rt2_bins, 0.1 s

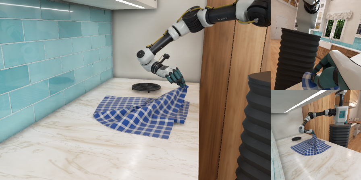R 108 -482 103, -40 56 -73, 20 83 53, 0, tips 13 40 124, 16 54 126, 7 45 65, -11 43 58, -22 41 53. Camera 825 321 376, -47 -84 -27, -87 49 0

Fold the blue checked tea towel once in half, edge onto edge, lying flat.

0 128 128 129 128 128 128 255 128 128 128 128 128 128 128 128 128 128 128 128 128 128 128
